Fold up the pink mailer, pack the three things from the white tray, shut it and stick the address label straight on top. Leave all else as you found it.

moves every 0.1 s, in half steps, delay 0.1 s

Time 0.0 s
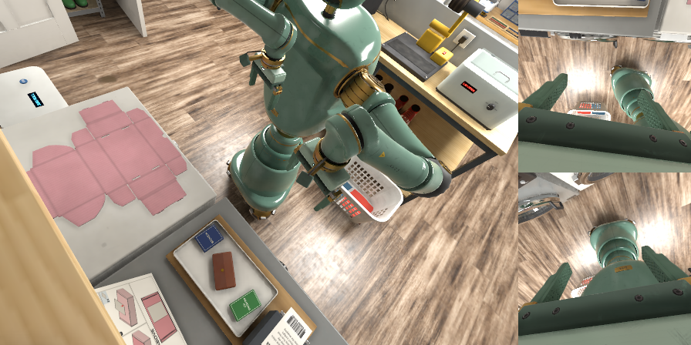C557 R534643411500600500447500585110e479585459 L556625318500600500447500585110e623599320

hold
R501500502
R503500501500502496500
R507502500500504488500 L501498502
R512504500498506482500e488518510
R516506499498510475500e481522519
R522506501499514468500e477532524
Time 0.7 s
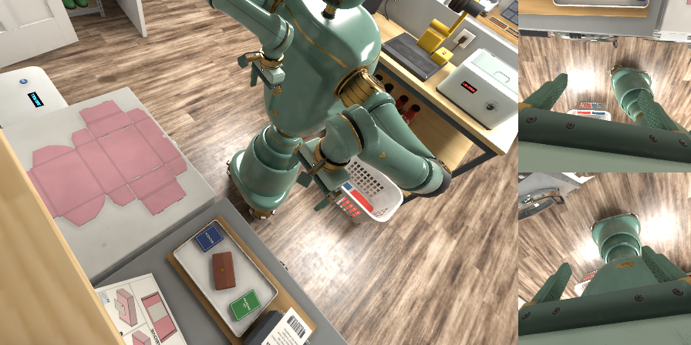C557 R536643411507600500450504586110e477587460 L556625318500600500447500585110e623599320

R525504498498518459500e473542532
R527500495498524452500e470552538
R528494492499530446500e470560543
R529486486500536441500e474562545
R532474480505544437500e478558544
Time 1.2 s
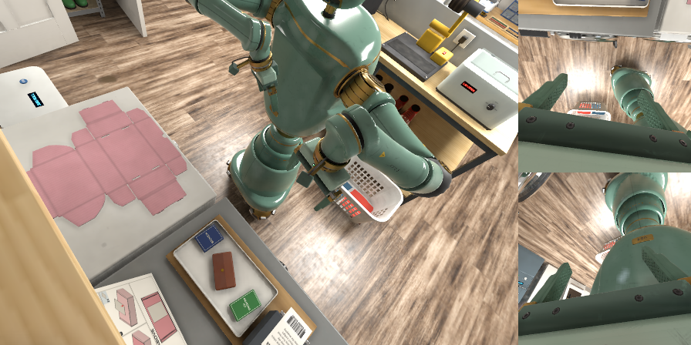C557 R542644410544589493472521594110e470599468 L556625319500600500447500585110e623599320

R533458470515552434500e485546536
R530442455526560429500e492532521
R522432441535566424500e495528518
R506424430542570417500e495526518
R483420421547572409500e496528519
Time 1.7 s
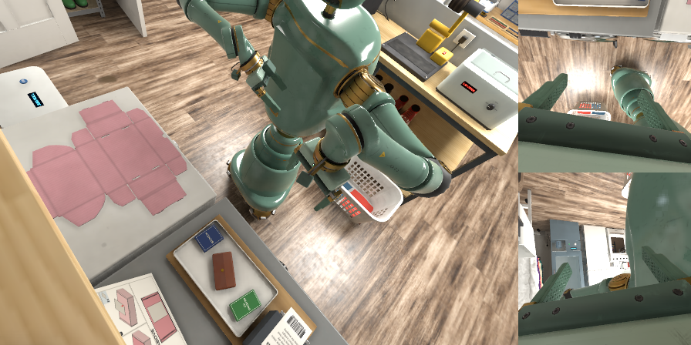C557 R550631400581552472532502595110e467610476 L556625318500600500447500585110e623599320

R454422413552574403500e496530519
R425432408557574395500e497530521
R395450405560574389500
R367474409561576383500
R344502421559576380500
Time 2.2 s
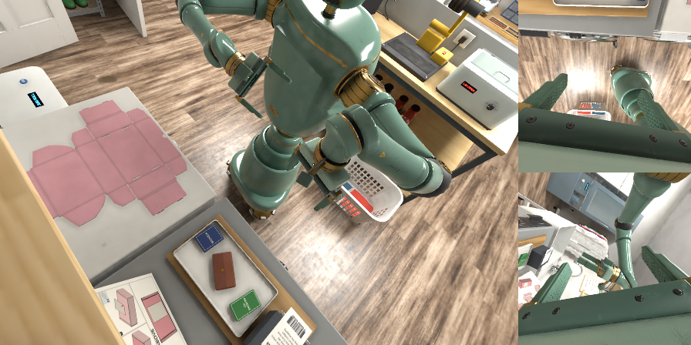C557 R535613376572503430545421542110e466616481 L556625318500600500447500585110e623599320

R327532439556576379500
R317560457552578380500
R316574479543580385500e501524516
R324574498535580395500
R336570518530580405500
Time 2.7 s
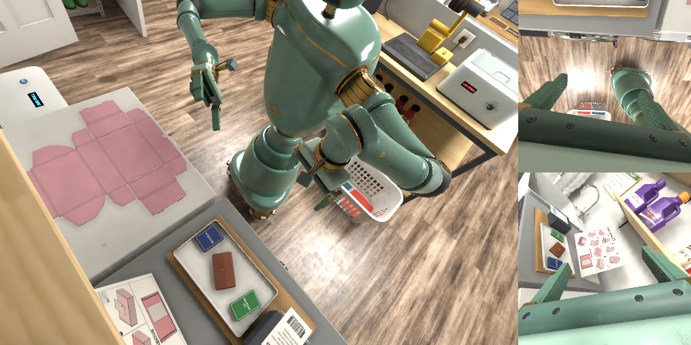C557 R489623361506503400450414494110e466623486 L556625319500600500447500585110e623599320

R357576536528578414500
R382582553530574420500
R407588566531570426500
R432586576531566433500e502510496
R456582580531560437500e504514495
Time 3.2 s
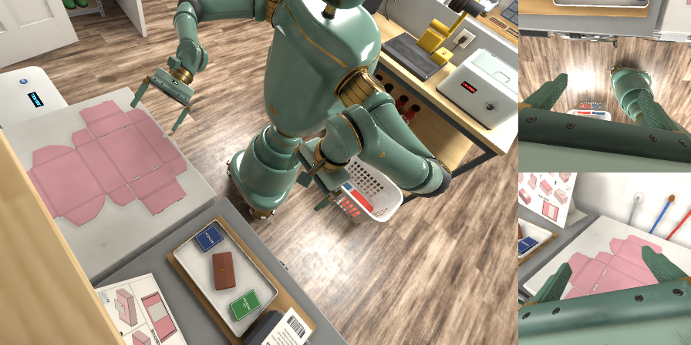C557 R454645372459545420409472531110e466626487 L556625318500600500447500585110e623599320

R478574580530554443500e504510495
R491562579530548450500e502506496
R503552576530542455500e502506496
R509542570529536460500e502506496
R513532562526530467500e502504496
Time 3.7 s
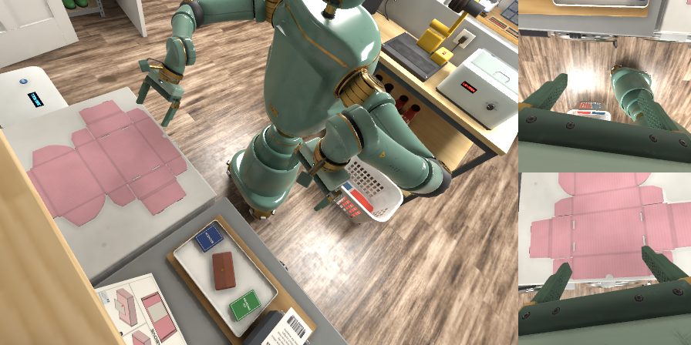C557 R448664393462583458427500568110e467630487 L556625319500600500447500585110e623599320

R516524556524524471500e501504497
R517518549522520474500e501504497
R514512541518516479500e501504497
R511506533515512483500e501502497
R509504525511508488500e501502497
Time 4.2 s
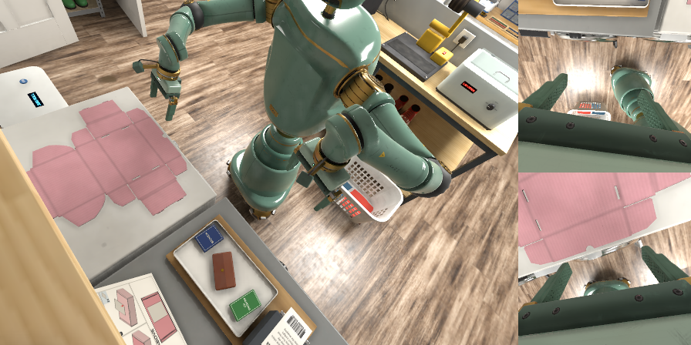C557 R451670407479596483443502582110e467631488 L556625318500600500447500585110e623599320

R506502517509506492500e501500497
R505500511e501500497
R503498505503500498500
hold
hold
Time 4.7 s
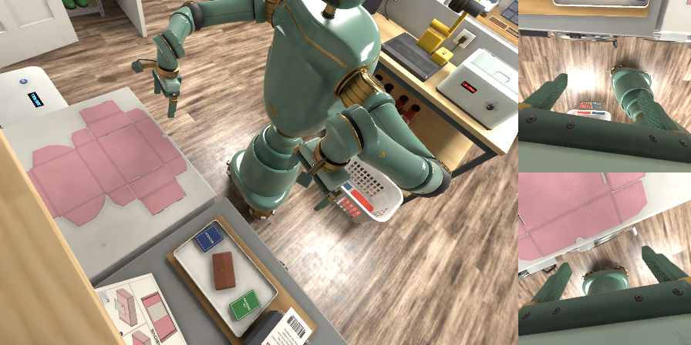C557 R453671412485598491447500585110e467631487 L556625318500600500447500585110e623599320

R501500502500500500460 L462524522499500503460e476496496
R501500502500500500460 L423550544496500505460
R498500501500500500460 L405560555496500505460
R498500501500500500464 L406560557497500507467
L408560556496500509500
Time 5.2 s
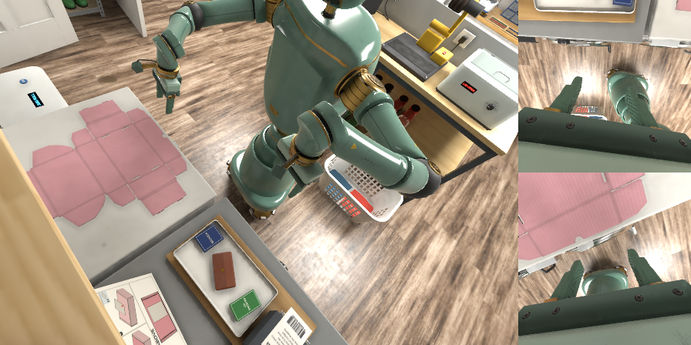C557 R453671412485599491447500585070e467631487 L543634326499600498447501585068e613599318

L407560554496500509500
L404560554495502508500
R500500500 L404562554495502508500e410540512
L406562557498500508500e410546519
L407560559498500508500e410544526
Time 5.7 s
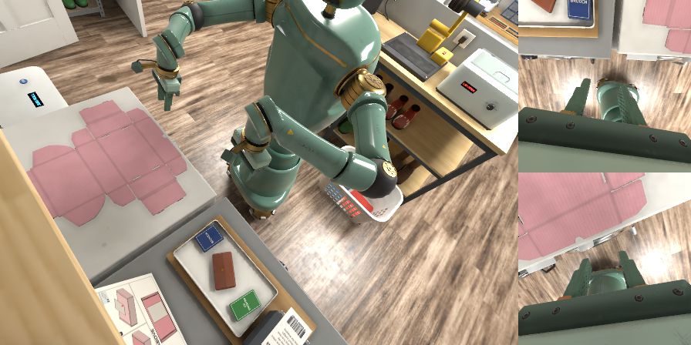C557 R452671412485598491447499585044e467631487 L518650340493600495448501585044e590606319

L404558558495500508500
L402558558495500508500
L400558556496500509500
L410558552496500509500
L445536533
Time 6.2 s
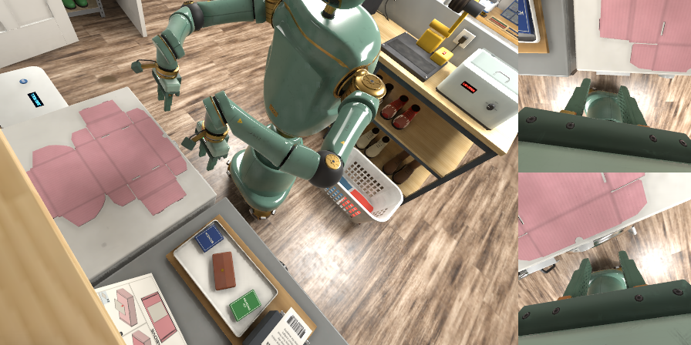C557 R452671412485598491447500585044e467631487 L492666355488599492447500585044e565616329

L481512512
hold
hold
hold
hold
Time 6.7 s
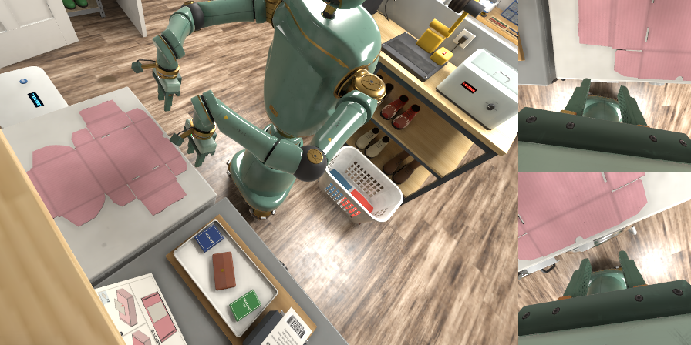C557 R453671412485598491447500585044e467631487 L485671359486599491447500585044e559620334

B501499501
B503496503
B507491506
B510486509
B513481512
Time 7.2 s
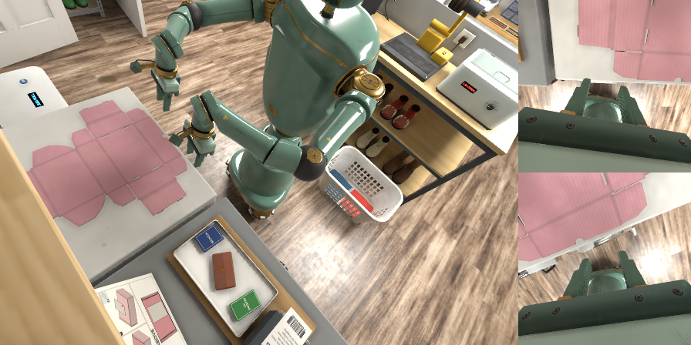C557 R451671411485598491446499584044e465631487 L484671359485598491447500585044e558620334

B517477515
B519475517
L498500501 B521472518
B522470519
B523470520
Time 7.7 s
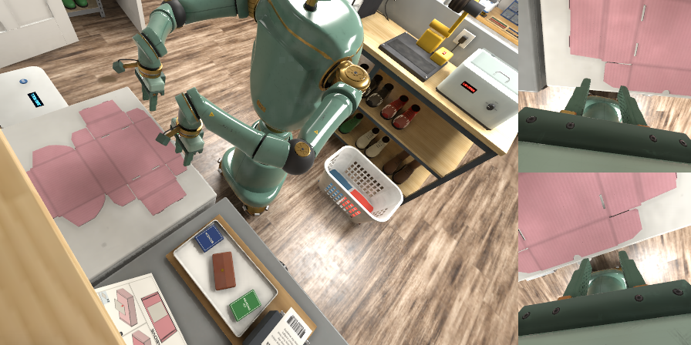C557 R439671409486598490442499581044e449631485 L475671358486599490442500581044e551620338

B523470520
B522470520
B520472519
B519475517
B517478514
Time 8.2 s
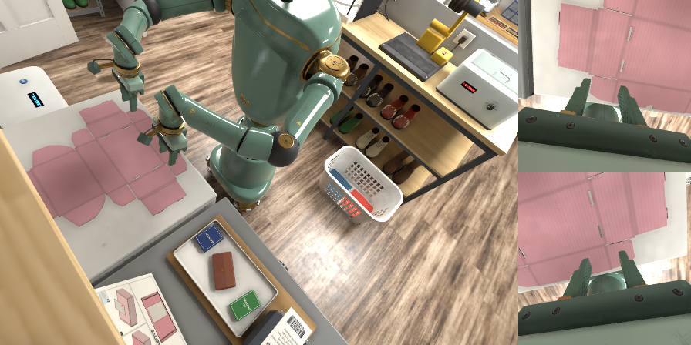C557 R424671405487599489436500577044e429631482 L463671357487599489436500577044e541620342

B513482512
B510486509
B507491506
hold
hold
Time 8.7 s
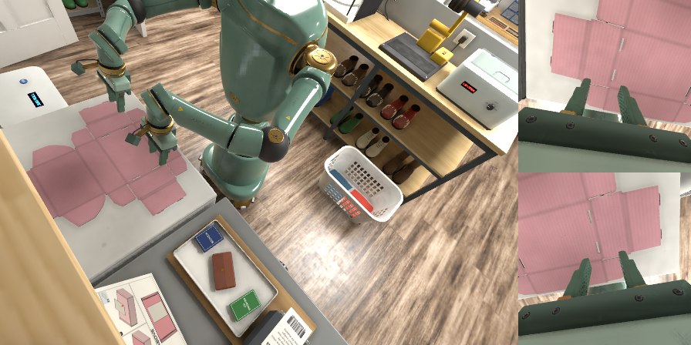C557 R416671403487599489433500574044e418631479 L457671356487599489433500574044e535620344

hold
hold
hold
hold
hold
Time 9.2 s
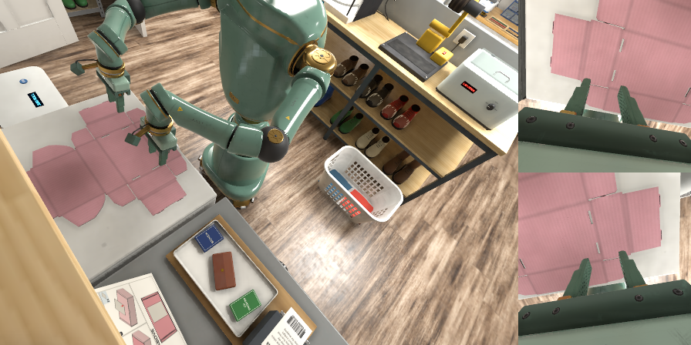C557 R416671402487598489433500574044e417631479 L457671356487599489433500574044e535620344

R480528472494500506500 L469528484494500506500
R457558447489500512500 L436560467489500512500
R449574438487502513500 L426576462488502515500
R454572446487502513500 L435570465488502515500
R474564467492500510500 L459560481490500511500
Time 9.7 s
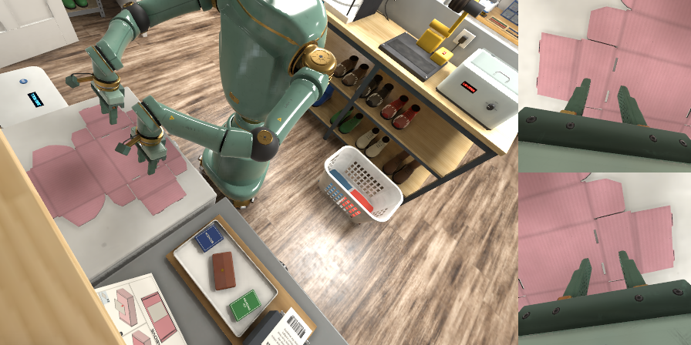C557 R409681393481597483433500574044e422638474 L447681350481597483433500575044e530627349

R489552486 L482550495
R497536495 L496536500
R500524500 L498522501
L498510501
R499508503 L498506501
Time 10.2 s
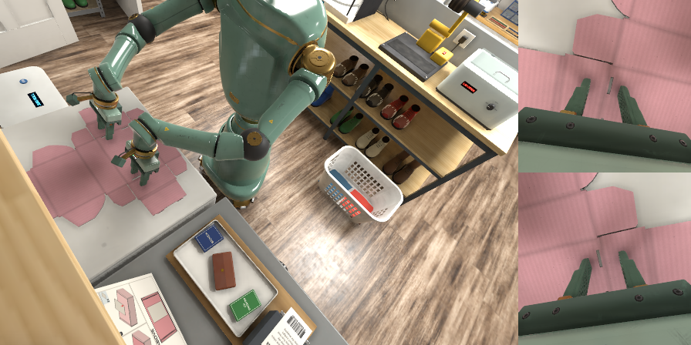C557 R405693389477595480433500575044e426643471 L441693348477595479433500575044e526634353

R499508503500500500500
hold
hold
R518508517 L519506514
R535508530 L539508528
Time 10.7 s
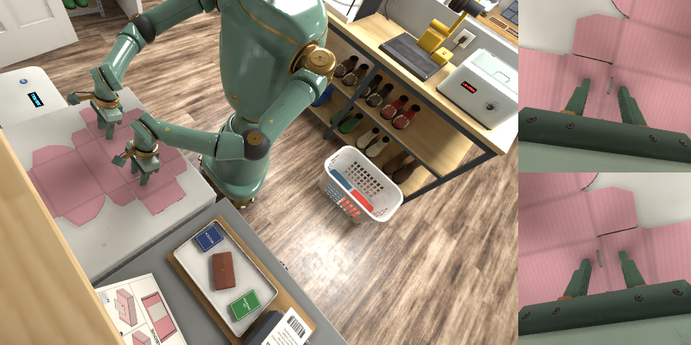C557 R405693389477595479433500575044e426644472 L441693348477595479433500575044e526634353

R548508538 L551508536
R550508537 L551510536
R547506537 L550510537
R547506537 L550510537
R548506538 L551510539
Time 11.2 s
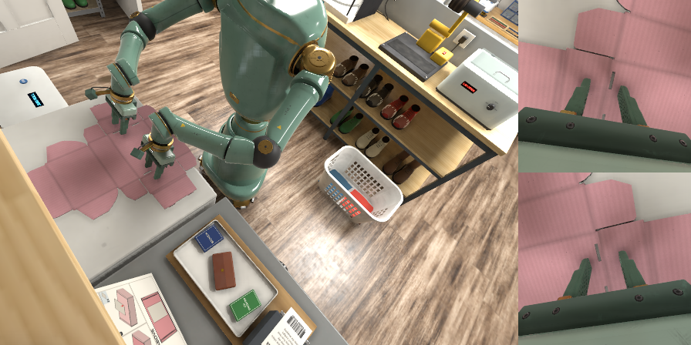C557 R416693397476595479433500575044e424647480 L452693356476595478434500575044e535635348

R550508537 L552508538
R551508536 L552508538
R547508534 L549508536
R531508523 L533508522
R514508510 L515508509
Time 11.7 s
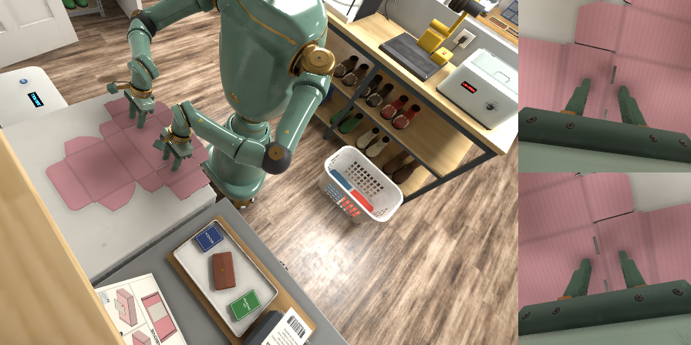C557 R428693406476595479433500575044e423649487 L464693365476595478433500575044e543636345

hold
hold
R506508506 L504508502502502496500
R510508508502504499500 L502508503501504497500
R511508510 L503508505502504499500
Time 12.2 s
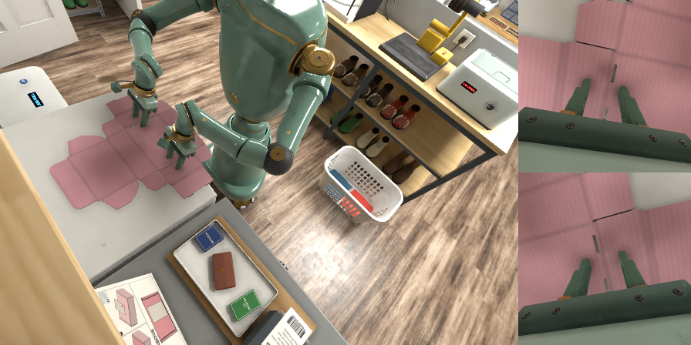C557 R429693407476595479433500575044e423649488 L466693366476595479434500575044e544636345

R511508510501504497500 L503508505502504499500
hold
hold
hold
R508488509 L499486506501502497532
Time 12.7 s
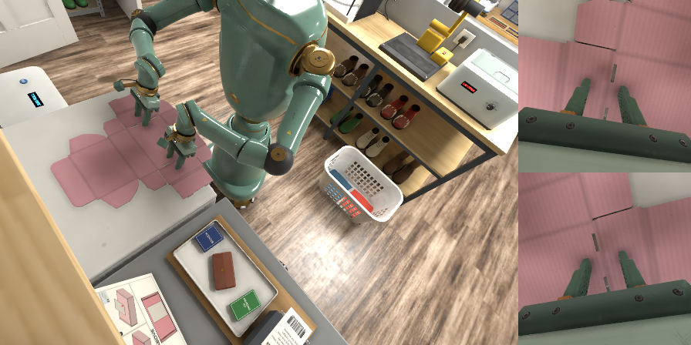C557 R430693408476595479436500577044e423649489 L466693366476595480436500576044e544636345

R516468514 L493468511502500496500
R523458514 L468466528505498492500
R535468518501500502500 L448482545509496487500
R544486522499500503500 L443494548509494487500
R553498523499498503500 L451504538507496489500
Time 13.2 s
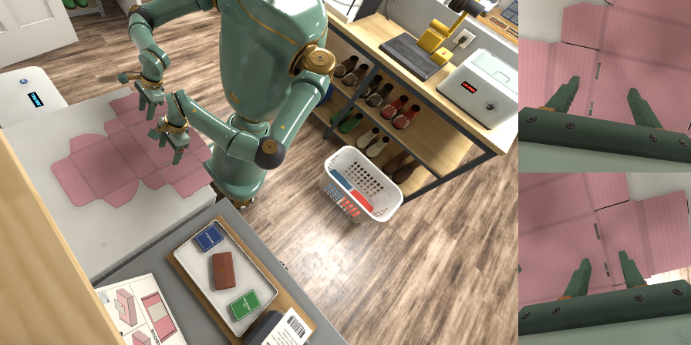C557 R436687412476595480436500577044e421646489 L460688372482597483435501576076e534632348

R560502524497498502500 L472518523
R562502523497498502500 L490530506502500499500
R561502525499498503500 L499532498
R561500525499498503500 L501524497
R561500525497498502500 L502518499
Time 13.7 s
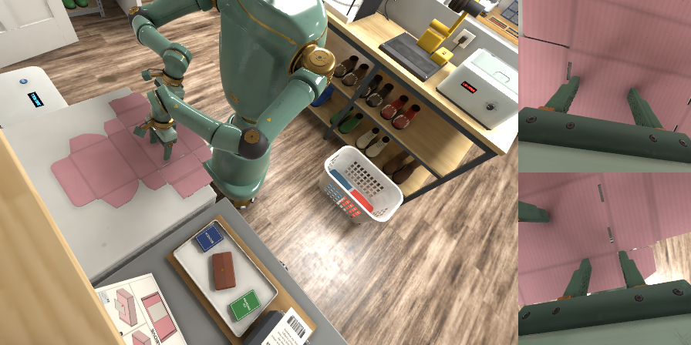C557 R451687418473594477434500576044e421646487 L453693377487598486433502575076e526634354

R561504525497498502500 L502522499
R561504525499498503500 L502524499
R556504521499498503500e513504464 L502526499
R534502512
hold
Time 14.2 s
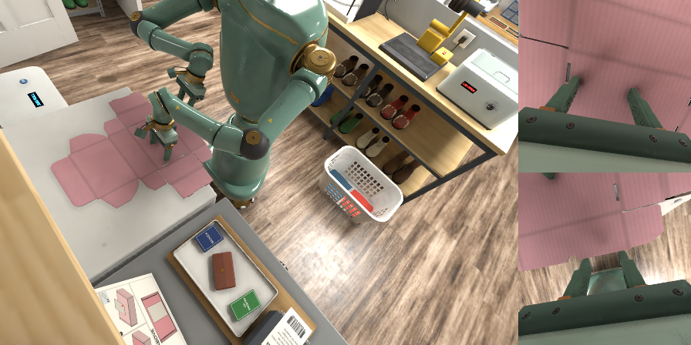C557 R467687425471592474433500574044e424647480 L452694377486598487433500575076e526635354

hold
hold
hold
hold
R495500496
hold
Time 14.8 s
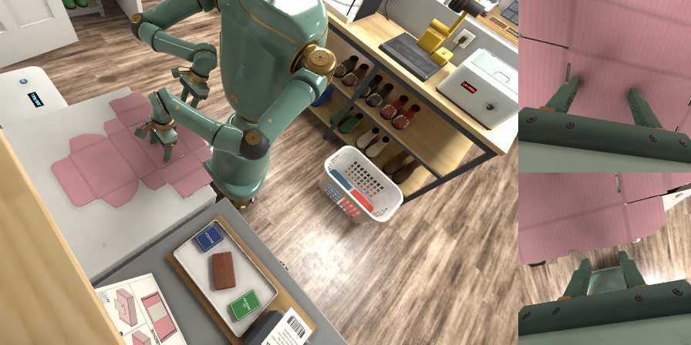C557 R469687426471592474433500574044e424647479 L452694377486598487433500575076e526635354

hold
hold
R494528499 L503526498
R489552498 L504526495
R487554494
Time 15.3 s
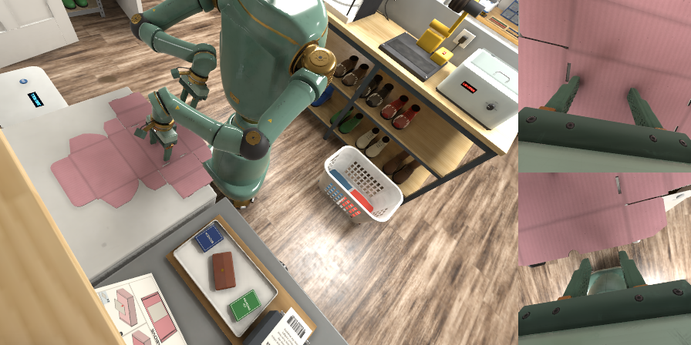C557 R468689425471592474433500574044e425649480 L452694377486598487433500575076e526635354

R487542491
R485532488
R484522486
R488498489
R488472489 L505528497
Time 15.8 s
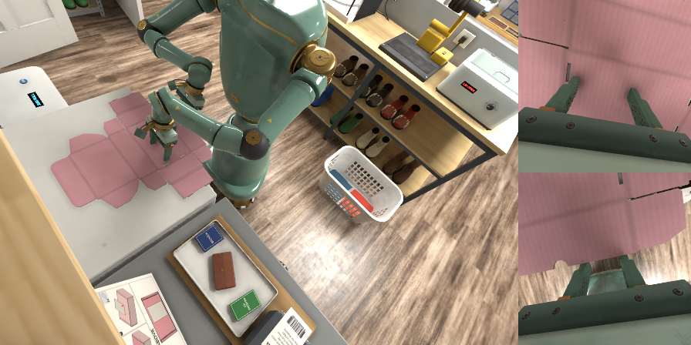C557 R465700424471592475433500574044e427655486 L452694377486598487433500575076e526635354

R484458486
R478454483501502497500
R467456481502502496500
R456458478504502495500 L506528498
R446464478506502494500
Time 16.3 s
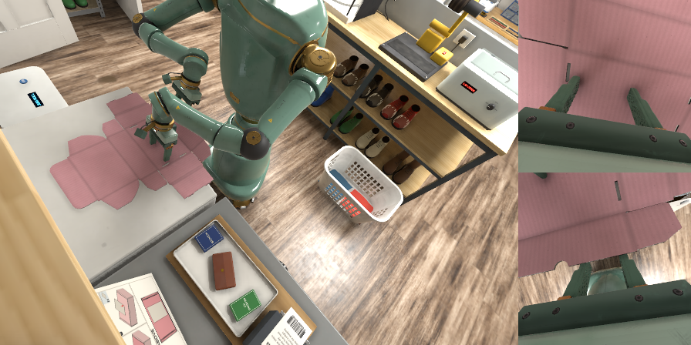C557 R462690422474593476433500574044e424649484 L452693376485598486433500574076e526635354

R442470475506502494500
R444480467504502495500e494488502
R447490460503502498500
R450508458
R454522461
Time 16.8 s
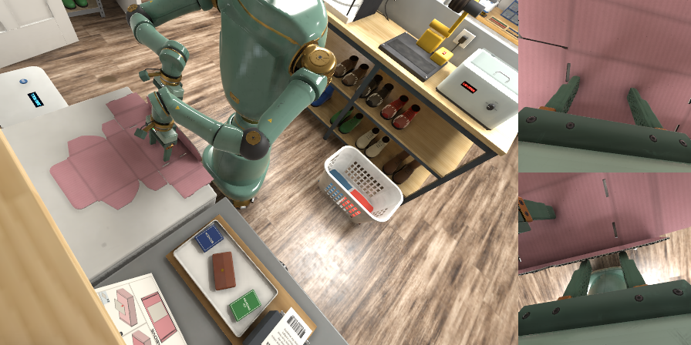C557 R449684415479596481433500574044e421644484 L452694376485598486433500574076e526635354

R470520474
R489504493
R507488522
R518480550498502504500
R514486571
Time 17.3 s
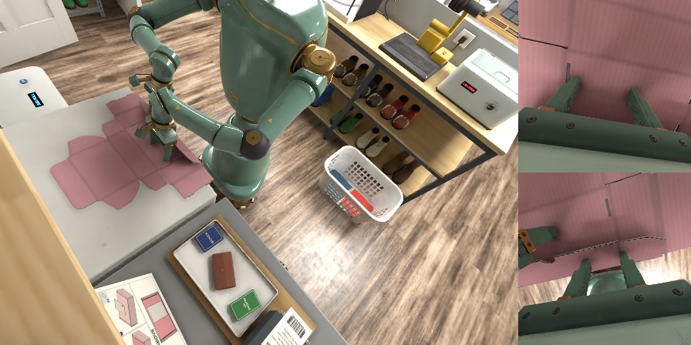C557 R444686412478596480433500574044e421645485 L452694376485598486433500574076e526635354

R501498580500500500500
R486510582503500498500e492502585
R476514579505500497500
R471512566
R464506549505500497500
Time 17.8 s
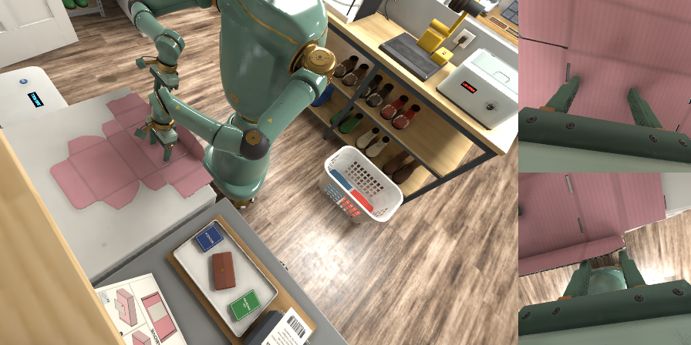C557 R443685432478596480433500574044e418643504 L452694376485598486433500574076e526635354

R459496514506500494500
R456484478507502493500
R466478453509502492500
R480476442508500490500
R498478437510500489500
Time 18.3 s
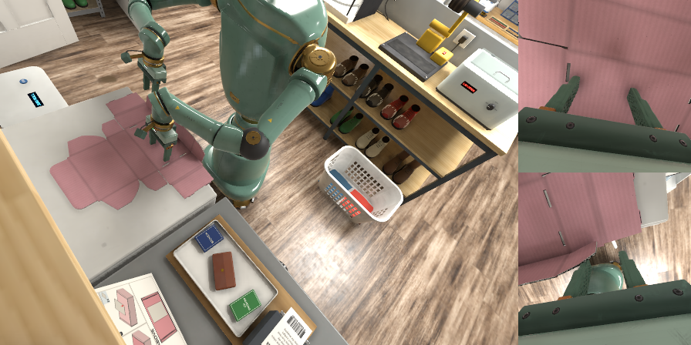C557 R434683433483598486434500575044e416639508 L452694376485598486433500574076e526635354

R514484437511500488500
R535494443512500485500
R549504455514500481500
R560512471513500483500e513506442
R562520489510500486500e513514461
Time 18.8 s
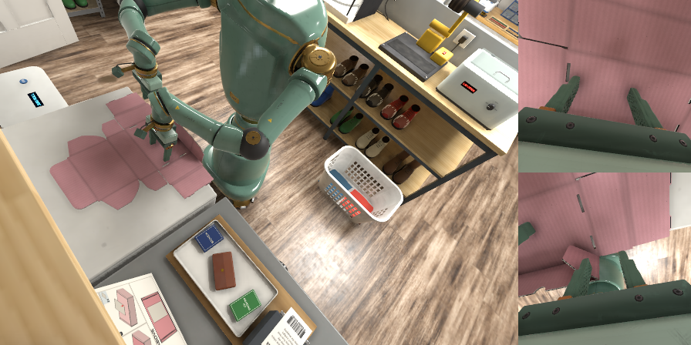C557 R439680419496600497433500575044e416635488 L452694376485598486433500574076e526635354

R541516498506500491500e509512480
R513500499
R493468504498500501500
R480440510498500504500
R460440511497500502500
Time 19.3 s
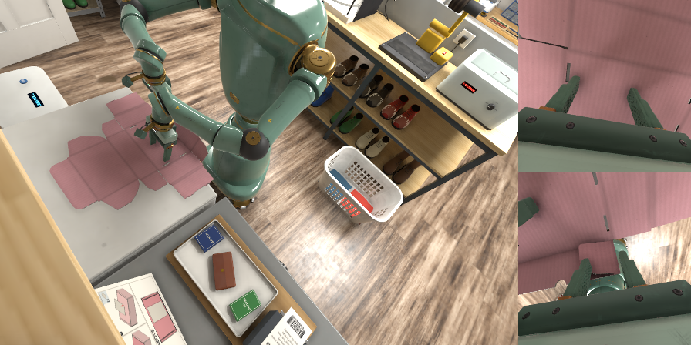C557 R448680418502600502433500575044e417635482 L452694376485598486433500574076e526635354

R439458508496500500500
R414480502494500499500e493500538
R399498493495500496500e499516529
R401516482497500495500e505524511
R413532467496500498500
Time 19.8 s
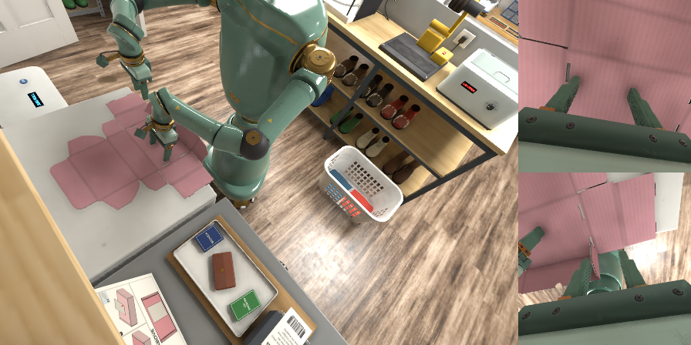C557 R430671420502600497433504574044e414630490 L452694376485598486433500574076e526635354

R425546448496500498500
R434556433
R442562428497500499500
R451564434496500500500
R469554458
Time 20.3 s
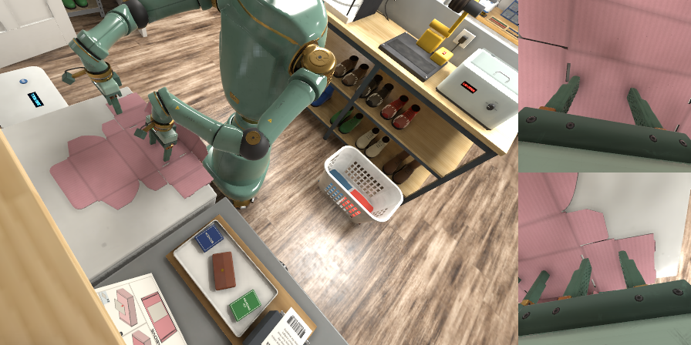C557 R410682406506600495433508574044e420637479 L452694376485598486433500574076e526635354

R485542481
R496536493
R499534498
R499522498
hold
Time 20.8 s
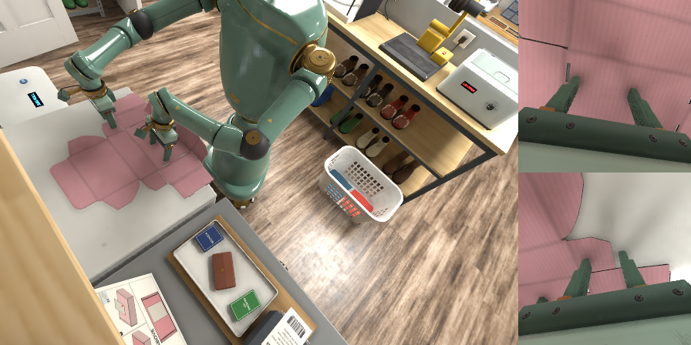C557 R406694401506600494433509574044e424642473 L452694376485598486433500574076e526635354

hold
R501504490500498500500
R502504485 L503528498
R503504479500496500500
R503502479499496498500
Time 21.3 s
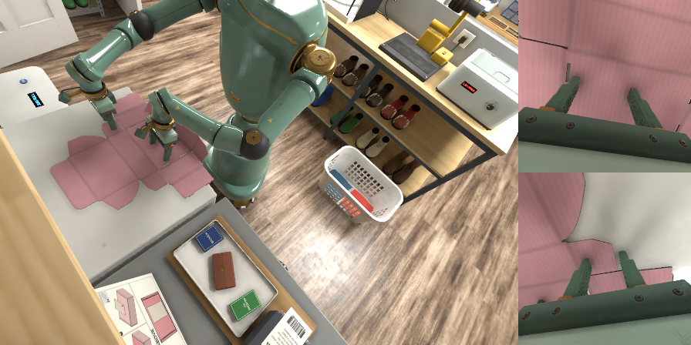C557 R406694400505600494433508574044e425642471 L452694376485598486433500574076e526635354

hold
R501502490
hold
hold
R501496490
R502490489
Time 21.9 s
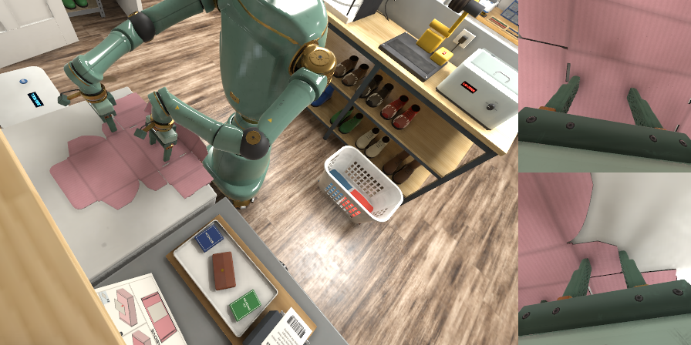C557 R407694398506600495432508573045e426641469 L452694376486598486433500574076e526635354

R504480488496498498500
R507474489495498496500
R509470485493500493500
R510468486492500491500
R512468485490500492500
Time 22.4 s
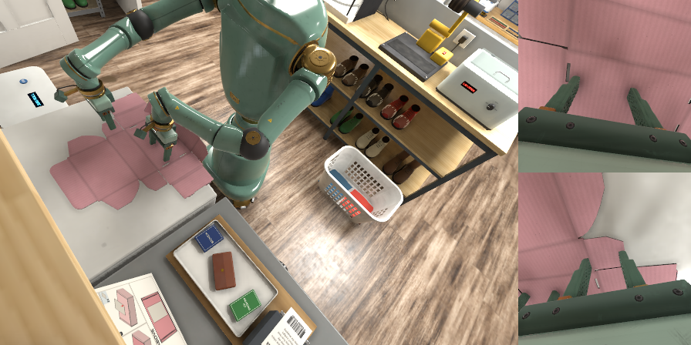C557 R408688396509599491432513572044e425639469 L452694376486598487433500574076e526635354

R514470481490500492500
R521480473492500491500
R528490466492500491500
R532500461
R534508457500500500500
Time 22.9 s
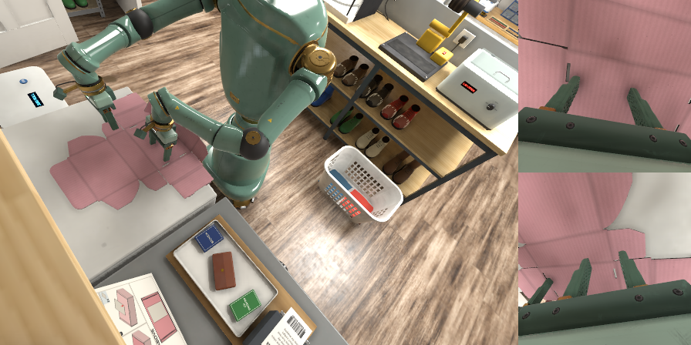C557 R414682389516597483433523571044e425638468 L452694376486598487433500574076e526635354

R538518455505500504500
R537530458506500506500
R531544466505500504500
R523550476505500504500
R512534485
